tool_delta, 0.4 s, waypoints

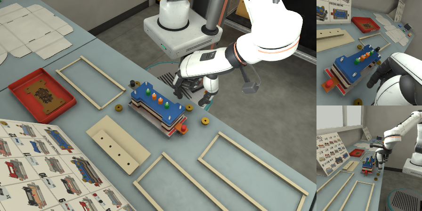R 115 491 378, -1 100 0, -92 -1 38, 33, tips 21 27 177, 22 102 178, 9 62 105, -14 57 94, -30 55 85. Base. Camera 561, 2 82 58, 100 -2 0

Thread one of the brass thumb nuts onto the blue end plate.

R496495522500499508487t500508500i500491500m500500500r500500500l500500500 B500500500
